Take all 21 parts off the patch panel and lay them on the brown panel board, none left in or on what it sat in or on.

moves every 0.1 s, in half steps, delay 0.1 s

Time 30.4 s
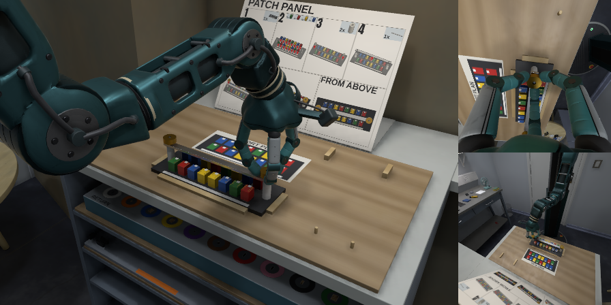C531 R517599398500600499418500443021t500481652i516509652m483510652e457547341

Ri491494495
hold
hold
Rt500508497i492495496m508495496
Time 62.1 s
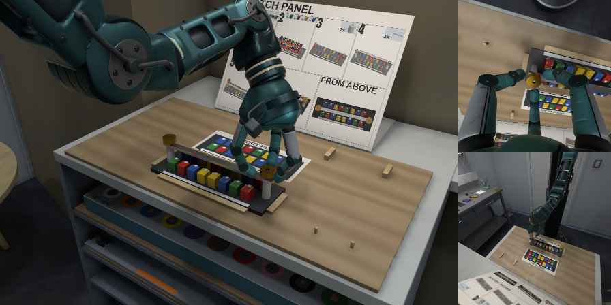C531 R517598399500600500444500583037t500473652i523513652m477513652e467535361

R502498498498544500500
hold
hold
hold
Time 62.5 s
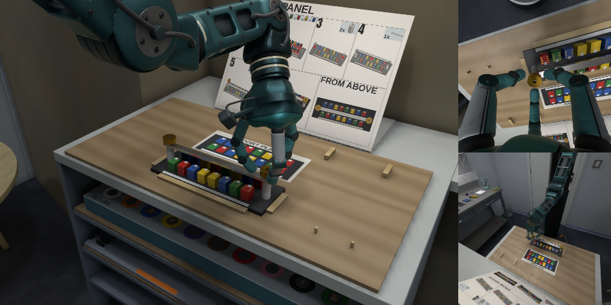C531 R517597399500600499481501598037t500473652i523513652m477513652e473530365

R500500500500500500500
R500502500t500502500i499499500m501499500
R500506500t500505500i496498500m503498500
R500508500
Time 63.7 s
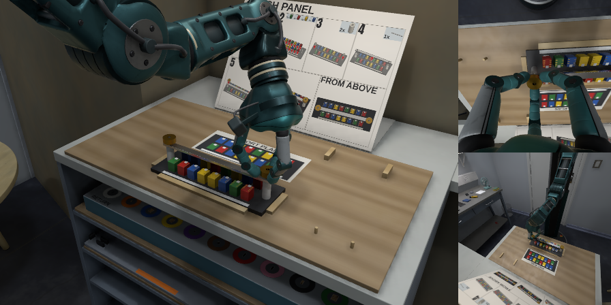C531 R517599399500600499452500588021t500482652i516509651m483510651e469534362

R498498500500392500500t500517491i479488487m521488488
R498498500502392500500i480488488
R498498500502392500500
R498498500502392500500
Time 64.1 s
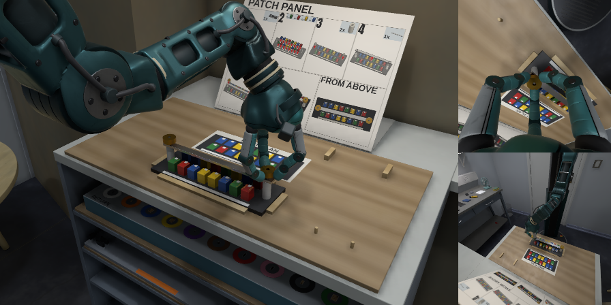C531 R517599398499600499404500527020t500483651i515509651m483510651e460543351

R496500501500392500500t500516492i481489488m520488488
R498500500500398500500
R498500500502434500500t500515492i482489489m519489489
R498500500502474502500
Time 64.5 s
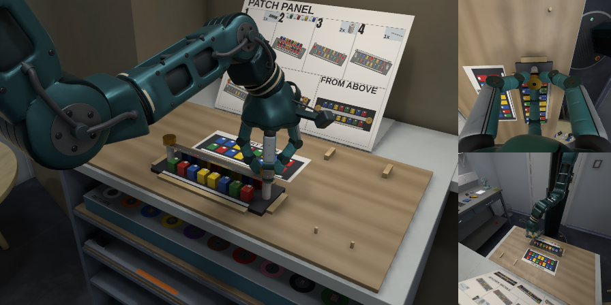C531 R517599399500600498413500450020t500483651i515509651m483510651e457547343

Rt500513494i484491491m516490491
Rt500510496i489493494m512492494
R498500500t500508496i491494495m510494495
R498498500500504500500t500503498i496498498m504498498
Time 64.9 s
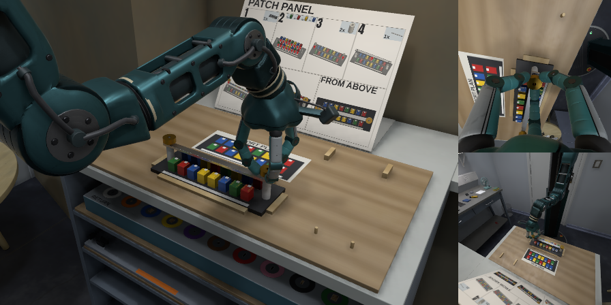C531 R517599399500600499420500440020t500482652i515509651m483510651e457547341

R498498500500510500500t500500499i499500500m499500500
R498496500500542500500t500499500i501500500
R498496500500580500500t500499500i501501500m499501500
R498496502500600500500t500499500i502501500m498501500
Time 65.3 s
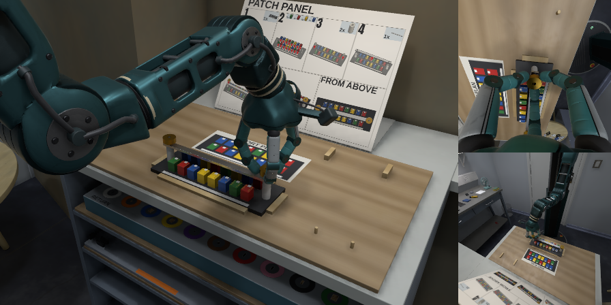C531 R517598398500600499412500452024t500480652i517510652m482510651e457547342

R500498502500604500500t500496500i504502500m496502500
R500498502498604498500t500494500i505503500m496502500
R502498500498598498500m497502500
R502498500498564498500i503502501m498501501
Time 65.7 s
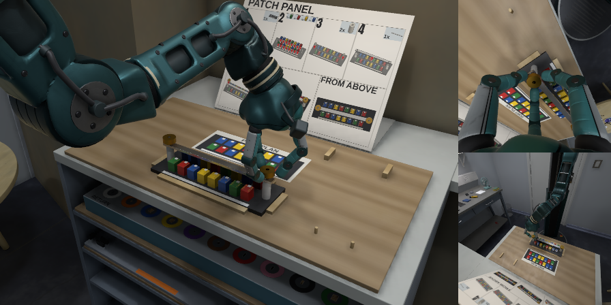C531 R517598399500600500403499525032t500476652i520512652m479512651e460543351

R502498500498526500500
Rm499501501
hold
hold
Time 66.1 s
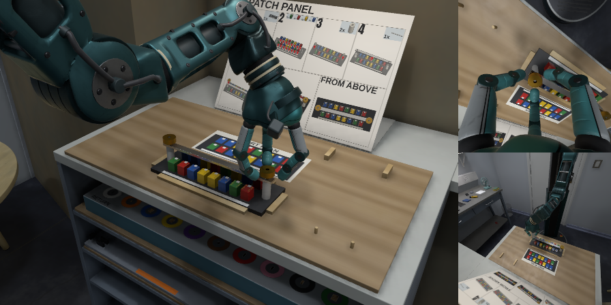C531 R517598399500600499415500552037t500473652i523513653m477513652e462540355

hold
R500502502
hold
hold
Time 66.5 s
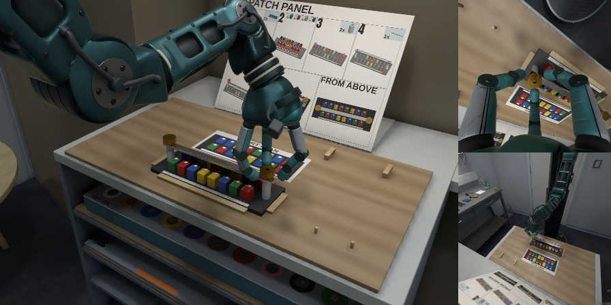C531 R517598399500600499415500552038t500473652i523514653m477514653e463540356

R498500500
hold
hold
R500504498t500504501i495497500m504497500
R502506498
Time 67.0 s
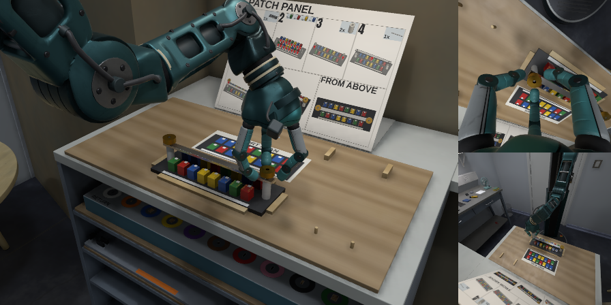C531 R517598399500600499415500552038t500473652i523514653m477514653e462540356

Rt500504500i495497500m505497500
Rt500505500i496498500m505497500
Rt500509496i490494495m510494495
R498500500500494500500t500502500i498499500m502499500
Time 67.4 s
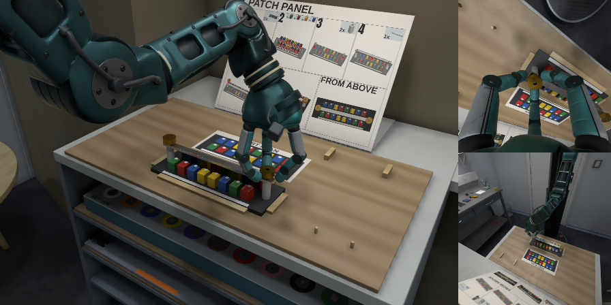C531 R517599399500600499415500552026t500478653i518510653m482511653e463540355

R498500500500460500500t500504499i494497498m506497498
R500500500502424500500t500508497i489493495m512493495
R500500498502406500500t500514494i482490490m518490490
R500500498500404500500t500512495i485491492m514492492
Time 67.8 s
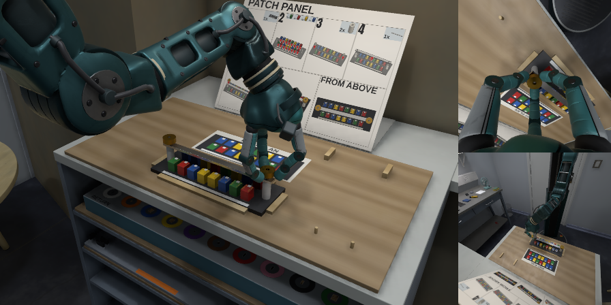C531 R517599399500600499403500525022t500480652i516509652m484509652e460543351

R499500496500404500500t500508496i487493493m511494494
R502498500502410500500t500508496i491495495m508495495
R502492502502442500500t500507497i494496497m507496497
R500488502t500507497m509494496
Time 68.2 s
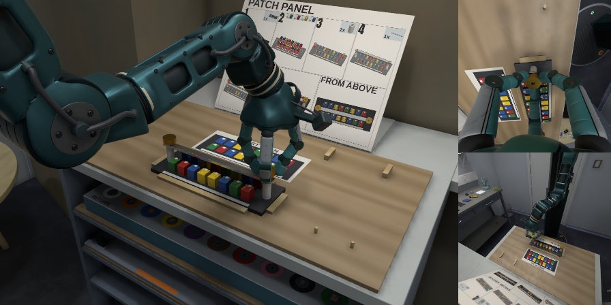C531 R517599398500600499409499458021t500480652i515508652m484510652e457547343

R498488500t500510496i491494495m513492494
Rm513492493
Rt500509496m512492494
Rt500507497i491495496m510493495
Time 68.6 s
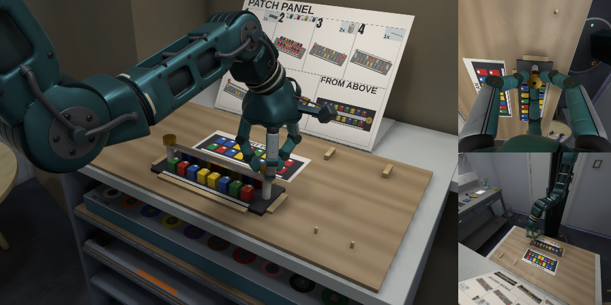C531 R517597399500600500414500450021t500481652i516509652m483510653e457547342

Ri492495496m509494495
R498498500m509494495
R496486501t500506497i493495496m509494495
R487476507500498500500m509493495
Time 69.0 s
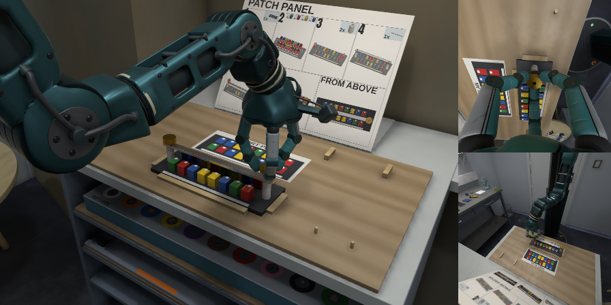C531 R517597399500600500414500450021t500481652i516509652m483510652e457547342

R461478527500496500500t500507497m509493495
R431486543500496500500t500508497i490494496m511492494
R413494555500494500500t500510496i488493494m514491492
R406498560500494500500m514490492
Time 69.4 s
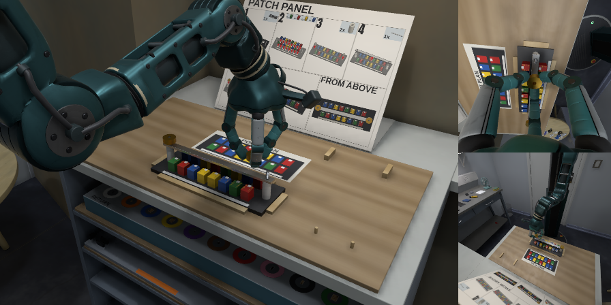C531 R509593404500600500415500448021t500481652i516509652m483510652e454547344

R404500561500494500500m513491493
R404500561500494500500t500509496i489494494m512492493
R404500561500494502500t500508497i490494495m511492494
R404500561500494502500i491495495m511492494
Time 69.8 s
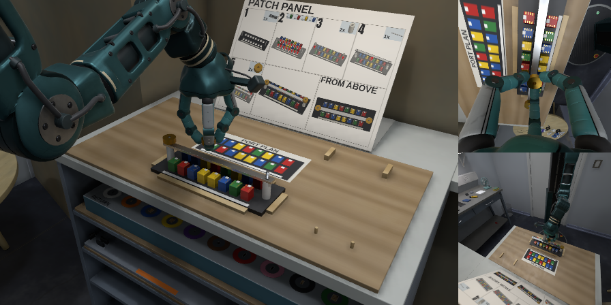C531 R488592417501600500417500444021t500481652i515509652m483510652e448547348

R404500561500494500500m511492494
R404500561500494500500m511492494
R407498562500494502500t500507497i491495496m510492495
R406500560500492502500m510492495
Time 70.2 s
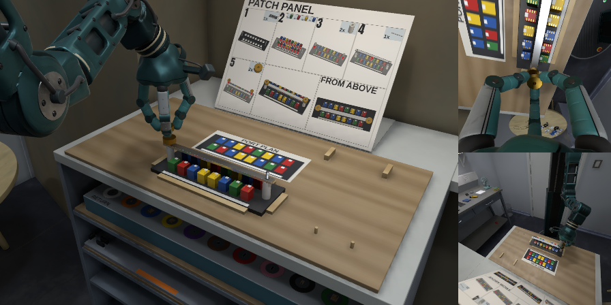C531 R468593430501600500420500440021t500481652i516509652m483510652e442545356

R406506560m510492495
R412520557500494502500m510492495
R430546545502494502500i492496497m510492495
R451566531502494500500m509492495
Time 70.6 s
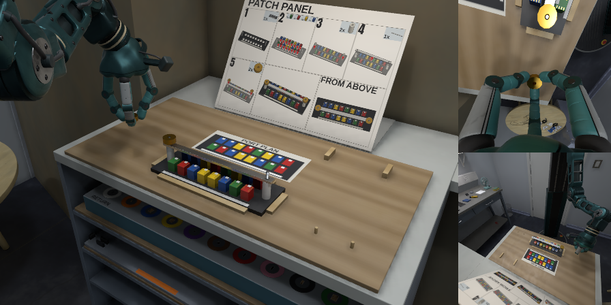C531 R448595443500600499423500437021t500481652i516509652m483510652e435539367

R475568515t500506497m509493495
R491558506502496502500i493496496m509493495
R500542500i493497497m508493496
R502522500m509493495
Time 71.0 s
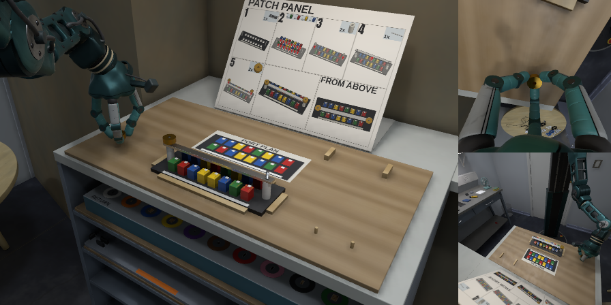C531 R441608448500600500425500434021t500481652i516509652m483510652e432535372

R500510500t500507497i491495496m511491494
Rt500508496i490495495m512491493
Ri490495495m512491493
Ri490495495m512491493
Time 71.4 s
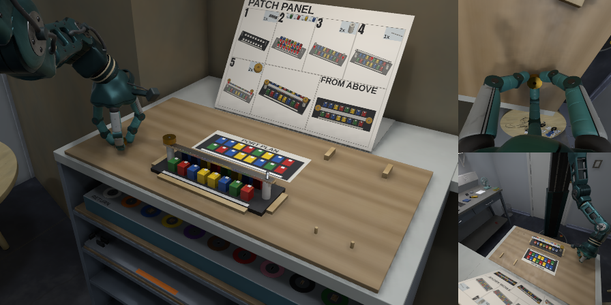C531 R441611448500600501425500434021t500481652i516509652m483510652e432534373

Rt500506498i492496497m508493496
Rt500502499i498499499m502498499
Rt500499500i501500500m499500500
Rt500499500i501501500m499501500
Rt500498500i502501500m498501500
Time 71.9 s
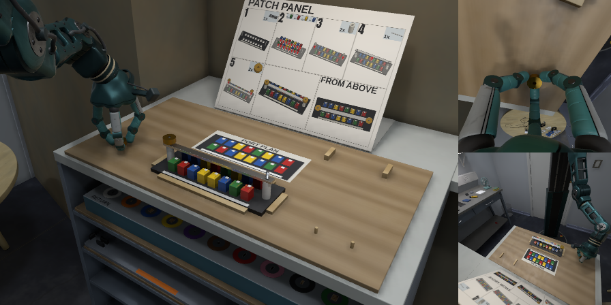C531 R441611448500600501425500434023t500480652i516509652m483510652e432534373

Rt500498500i502501500m498501500
Rt500494500i507504500m494503500
Rt500495500i508504500m493504500
Ri508504500
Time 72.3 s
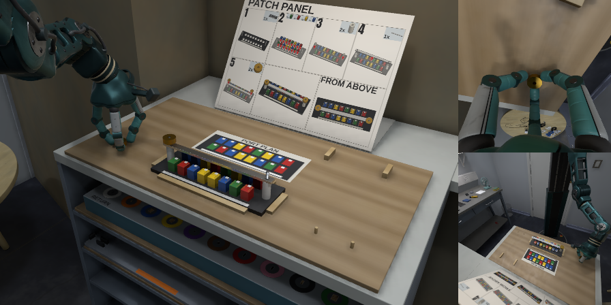C531 R441611448500600501425500434029t500477652i519511652m480511652e432534373

Ri506503500m497502500
R502496500m500500501
R502484500i502501501
R500472500500504500500i498499501m501499500
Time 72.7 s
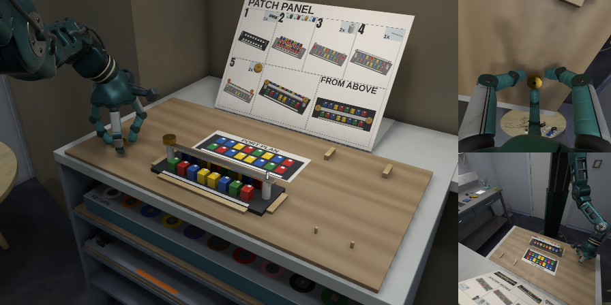C531 R441611448500600501425500434041t500473652i526515652m475514652e432534373

R500464500500512500500
R502460500500522500500i497498500
R505460497500532500500
R507462496498536500500
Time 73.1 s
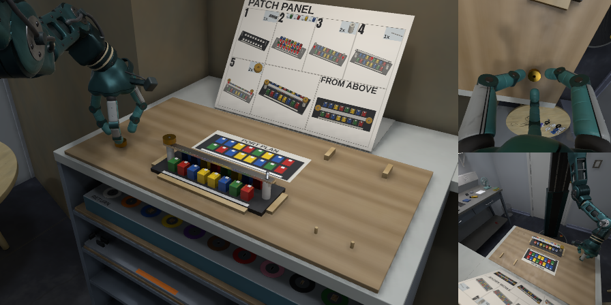C531 R441604448500600501420500441039t500473652i525514653m476514652e432535372

R513464493498536500500
R518468490500536500500
R523474485500536500500
R529478482498536498500
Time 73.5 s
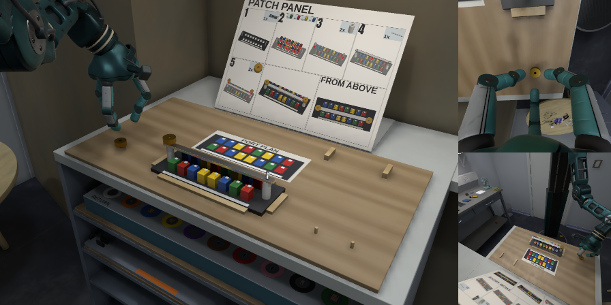C531 R444596446500600501407500464038t500473652i524514653m477514652e432534374

R531484481498536498500
R531490481500536500500
R533494481500536500500
R534498479498536500500
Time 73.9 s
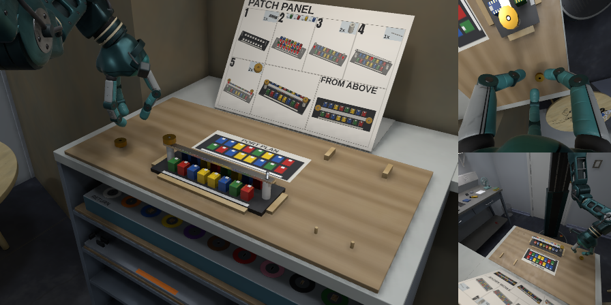C531 R450593442500600501400500491038t500473652i524514653m477514652e435533374

R534498479498536500500
R534500479500536500500
R533500481500534500500
R532500479498534500500
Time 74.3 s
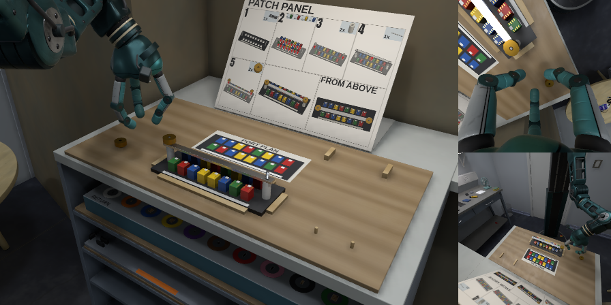C531 R458592437500600501402500518038t500473652i524514653m477514652e438533374

R532500479498536500500
R532504479500536500500
R535506481500536500500
R533508481500534500500
